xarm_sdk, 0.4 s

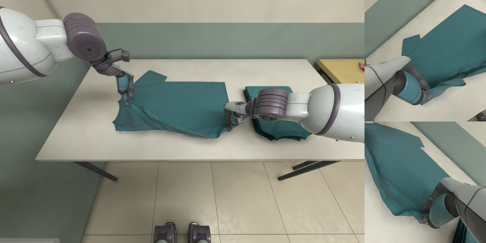R 537 -223 882, -12 -4 -99, 94 31 -12, 0, tips 19 43 154, 26 62 154, 6 65 155. L 567 226 1016, -41 3 -91, -91 7 41, 0, tips 21 -47 154, 29 -65 155, 6 -61 155. Base. Head 0 56. Camera 183 0 1437, 56 0 -83, 0 -100 0
right.set_servo_cartesian([537.4, -222.8, 881.5, -172.9, -0.1, 108.0])
right.set_gripper_position(2)
right.move_thumb(18.5, 42.8, 154.4)
right.move_index(25.6, 62.1, 154.2)
right.move_middle(6.2, 64.8, 155.1)
left.set_servo_cartesian([567.3, 225.8, 1015.6, 155.9, 0.0, -94.5])
left.set_gripper_position(0)
left.move_thumb(21.1, -47.0, 154.3)
left.move_index(29.3, -64.6, 155.5)
left.move_middle(5.8, -61.1, 155.2)
base.move(0.0, 0.0, 0.0)
head.move(0.1, 56.2)

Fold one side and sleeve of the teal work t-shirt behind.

right.set_servo_cartesian([555.7, -224.4, 880.7, -169.2, -0.5, 95.3])
right.set_gripper_position(0)
right.move_thumb(24.7, 75.7, 142.5)
right.move_index(28.9, 43.8, 146.8)
right.move_middle(6.5, 55.8, 150.3)
left.set_servo_cartesian([598.5, 225.6, 1009.5, 153.0, 0.3, -98.3])
left.move_thumb(24.3, -77.5, 142.4)
left.move_index(28.6, -43.6, 146.6)
left.move_middle(6.6, -52.5, 150.6)
base.move(0.1, 0.0, 0.0)
head.move(0.2, 56.1)
